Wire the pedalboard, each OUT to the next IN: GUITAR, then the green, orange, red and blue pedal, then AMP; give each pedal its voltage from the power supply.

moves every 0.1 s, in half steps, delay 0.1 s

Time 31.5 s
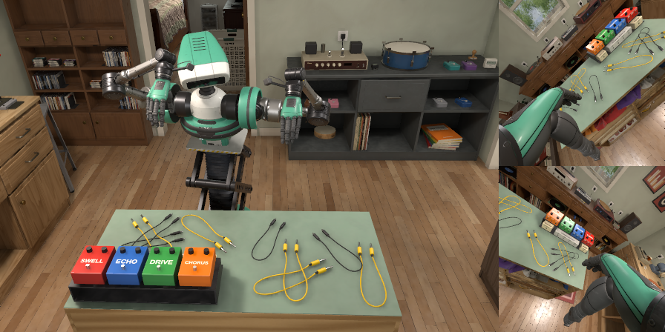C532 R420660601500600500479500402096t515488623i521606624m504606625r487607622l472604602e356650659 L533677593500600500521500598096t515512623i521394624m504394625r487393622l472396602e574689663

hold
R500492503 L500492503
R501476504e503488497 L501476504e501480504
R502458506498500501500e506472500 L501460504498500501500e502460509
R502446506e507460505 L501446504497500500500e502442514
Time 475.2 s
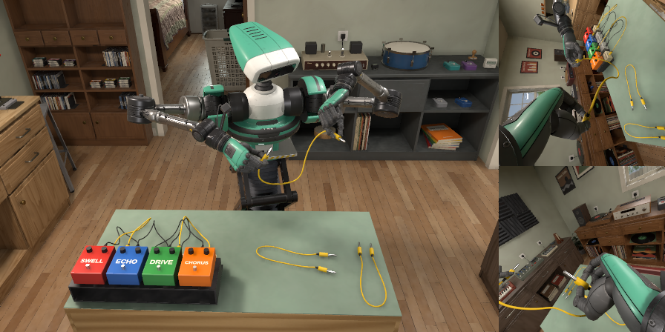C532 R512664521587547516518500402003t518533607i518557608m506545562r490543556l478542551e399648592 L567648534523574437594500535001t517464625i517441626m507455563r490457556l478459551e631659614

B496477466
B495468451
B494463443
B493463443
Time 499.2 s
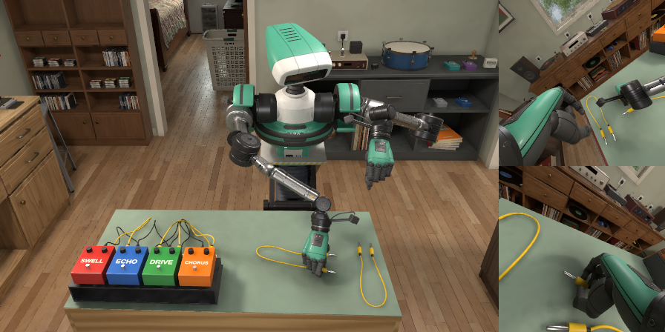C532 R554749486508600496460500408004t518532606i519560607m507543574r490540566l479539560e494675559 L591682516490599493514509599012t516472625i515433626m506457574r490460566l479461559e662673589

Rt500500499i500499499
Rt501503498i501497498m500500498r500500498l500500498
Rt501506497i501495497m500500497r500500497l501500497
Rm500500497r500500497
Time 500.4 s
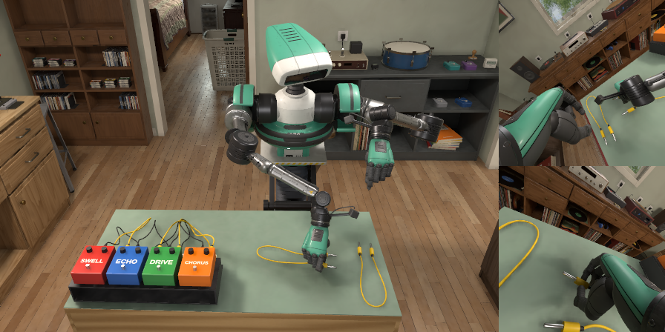C532 R554740486511599495461500408001t518534606i518558607m507543565r490541558l479541553e488669559 L592682515490599493514509599012t516472625i515433626m506457574r490460566l479461559e662673589

R496384498488490471500m500501498r499501499l500501499e429446506
R497376497489488465500
R497378497489488462500
R496380495489488462500m500501500r500502499e430474520
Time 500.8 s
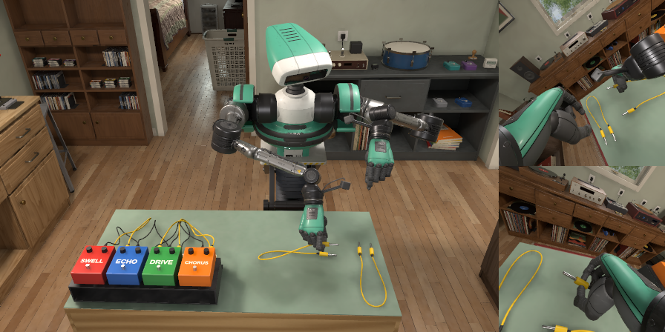C532 R554718486529595489467499406002t518534606i518558607m507544563r490541557l478542551e476661560 L591682515490599493514509599012t516472625i515433626m506457574r490460566l479461559e662673589

R496382495490488464500e442474521
R497378497490490464500
R499376498491490465500
R500380500493490467500
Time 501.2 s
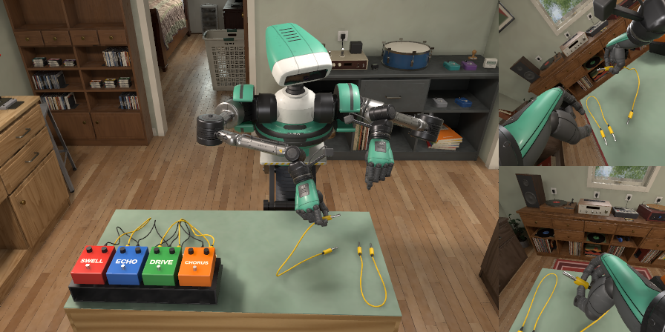C532 R555689485557581485475500403002t518534606i518558607m507545563r490543556l478542551e462656565 L591682515490599493514509599012t516472625i515433626m506457574r490460566l479461559e662673589

R502380496494490468500e479484512 L499502498t500502500i500499500
R503380497494490468500e483482511 L494514487502500509500
R502378499493490470500e490484506 L489530472504498517500e496514498
R502380499494492471500e498486504 L482548457506498526500t500503500i500498500e498520501
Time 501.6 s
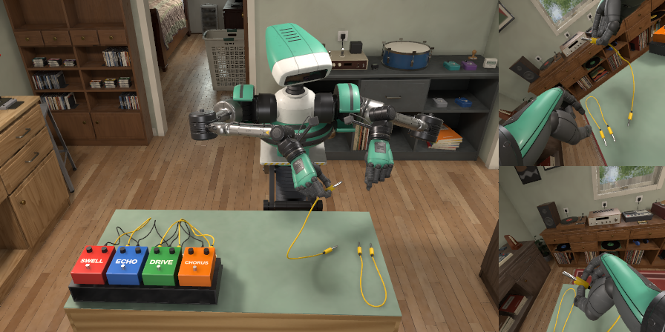C532 R555666484573567486481500402002t518534606i518558607m507545563r490543556l478542551e459653567 L591683515488599493514509599014t515473625i515433626m506456574r490460566l479461559e662674589

R502376496495492473500e505480503 L479558447507498533500t500501500i500499500
R502388496498492473500 L473578437510496539500t500505500i500495500
R503384495496492474500 L468584425509496545500t500501500i500499500
R500384494496492474500 L466590423509496548500t500506500i500494500
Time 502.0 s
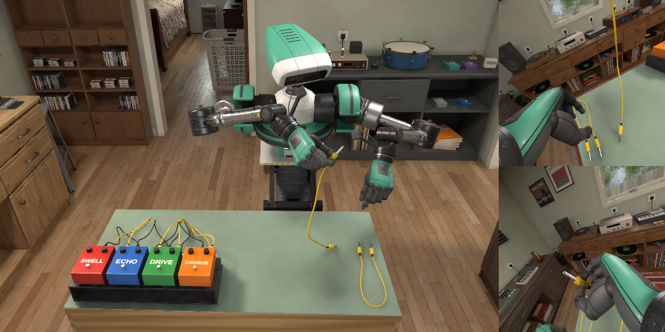C532 R556639484586550489488500401002t518534606i518558607m507545563r490543556l478542551e460650567 L585696504466594499511505599017t515476625i516431626m506456574r490460566l479461559e660680587

R500384494498492476500e531472497 L465590428508494546500t500501500i500499500
R500392497499494477500 L470580437507494542500t500506499i500494499
R501406502499496480500 L475570445504496536500t500501499i499500499
R500430500497496484500 L479554457503496529500t500506500i499494500
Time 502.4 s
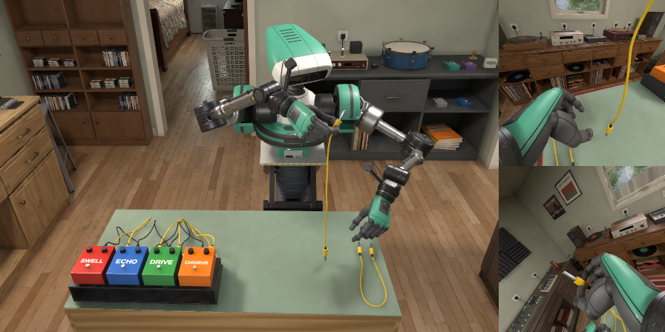C532 R557615483594534494493500400002t518534606i518558607m507545563r490543556l478542551e466644566 L577714489438578504507501600023t515480625i516426626m506456574r490460566l479461559e653692583

R499450498498498488500 L484538469503496521500
R497474500 L491520484
L496506495498498504500
L498500501
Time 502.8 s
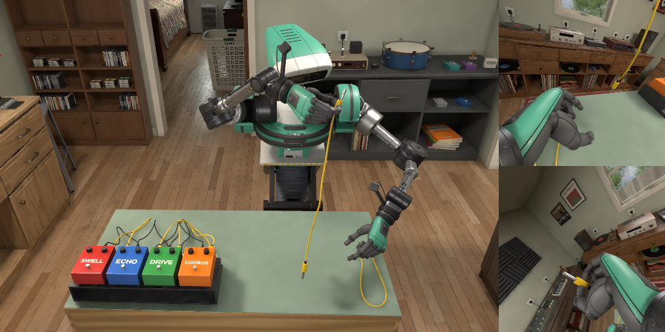C532 R557603483596526495495500400002t518534606i518558607m507545563r490543556l478542551e471642566 L573722482426567504505499600032t515485624i515421626m506456574r490460566l479461559e648698580

hold
hold
hold
L500498500
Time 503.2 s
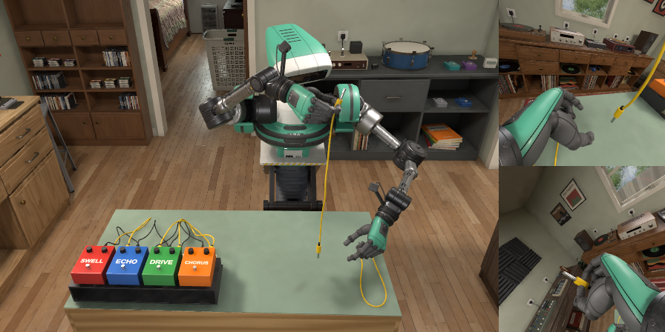C532 R557603483596526495495500400002t518534606i518558607m507545563r490543556l478542551e470642566 L573722482426567503505500600032t515486625i515421626m506456574r490460566l479461559e648699581

hold
hold
hold
hold
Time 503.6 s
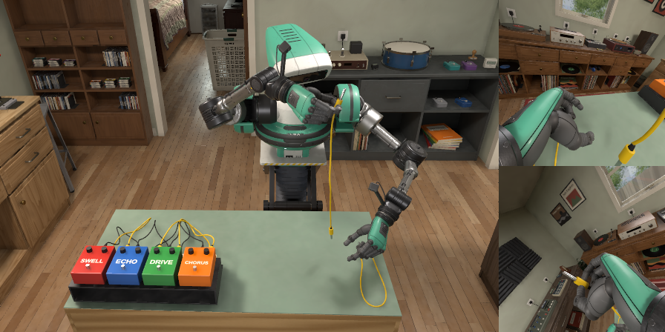C532 R557603483596526495495500400002t518534606i518558607m507545563r490543556l478542551e470642566 L573722482426567503505500600032t515486625i515421626m506456574r490460566l479461559e648699580

hold
hold
hold
hold
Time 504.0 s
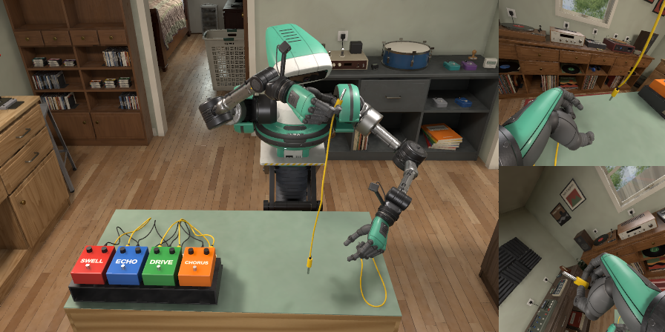C532 R557603483596526495495500400002t518534606i518558607m507545563r490543556l478542551e470642566 L573722482426567503505500600032t515486625i515421626m506456574r490460566l479461559e648699580

hold
hold
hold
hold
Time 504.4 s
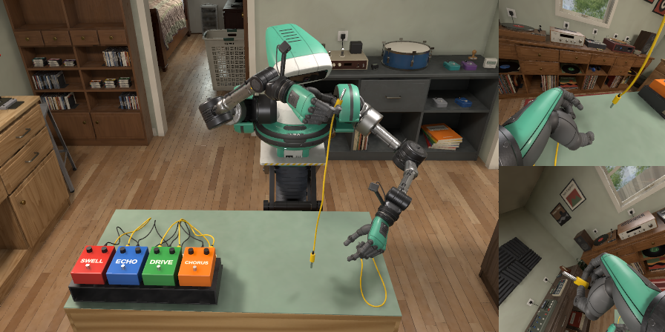C532 R557603483596526495495500400002t518534606i518558607m507545563r490543556l478542551e470642566 L573722482426567503505500600032t515486625i515421626m506456574r490460566l479461559e648699580

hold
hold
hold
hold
